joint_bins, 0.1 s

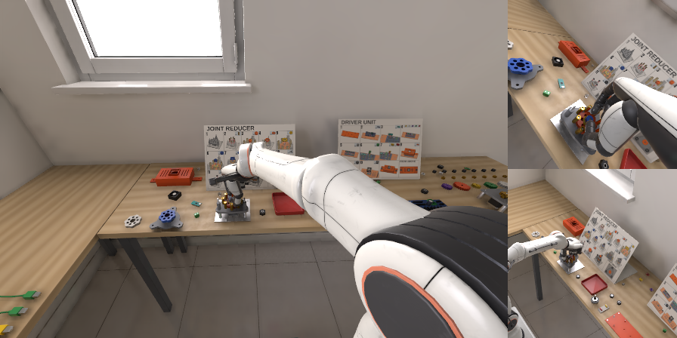R joints -18 -2 114 -1 34 -17, 588 209 75, 3 4 -100, 93 37 4, 7, tips 25 46 155, 25 87 157, 9 61 97, -14 58 86, -32 58 76. Torso joints 280. Base. Camera 30 153 586, 83 -4 -56, -5 -100 0

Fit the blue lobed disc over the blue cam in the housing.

128 128 128 128 128 128 14 128 128 128 128 128 128 128 128 128 128 127 129 128 128 130 128 128 128 128
